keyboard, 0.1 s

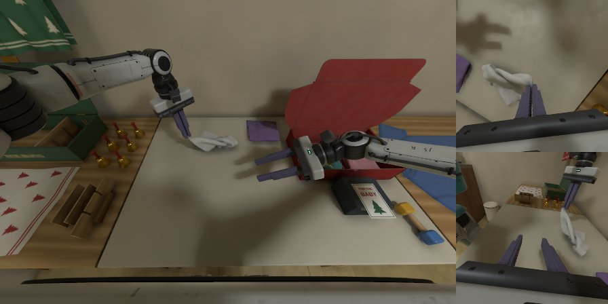R 105 418 275, -88 47 1, 1 0 100, 51. L -165 416 442, 11 99 -3, -75 6 -66, 4. Base. Head 0 50. Camera 550, 0 77 64, 100 0 0

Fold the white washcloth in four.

L> d2 r11 s5 k1 l1 x4
